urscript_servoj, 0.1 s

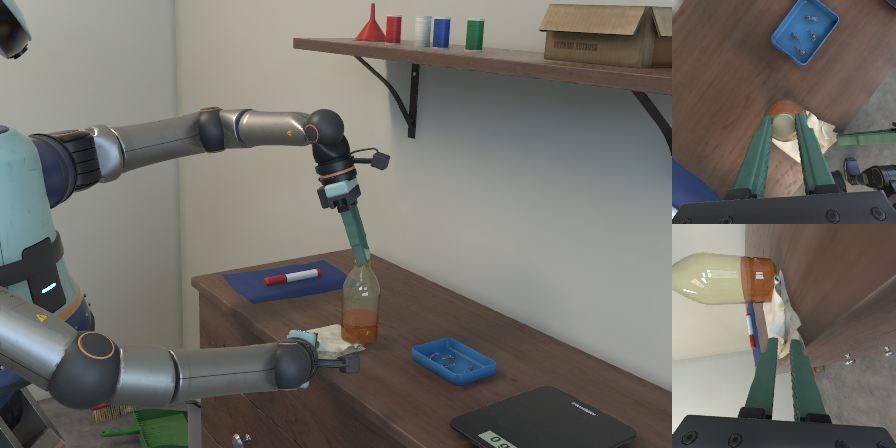R joints 62 -1 -83 50 -43 39 9, 483 212 23, -4 94 -35, -5 -35 -94, 13. L joints 99 58 -91 91 -94 80 31, 545 325 162, 34 -4 -94, -4 -100 2, 24. Torso joints 305. Camera 727 -935 581, -17 95 -28, 98 19 3
servoj([1.0737, -0.0125, -1.4537, 0.8767, -0.7504, 0.6844, 0.1493]) # right
rq_move(213) # right
servoj([1.7357, 1.0112, -1.5851, 1.5833, -1.6371, 1.3888, 0.5406]) # left
rq_move(177) # left
set_torso([0.305])

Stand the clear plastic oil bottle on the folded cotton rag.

servoj([1.0805, 0.0651, -1.4705, 1.0014, -0.7857, 0.6217, 0.1440]) # right
rq_move(212) # right
servoj([1.7338, 1.0094, -1.5890, 1.5845, -1.6446, 1.3878, 0.5430]) # left
rq_move(224) # left
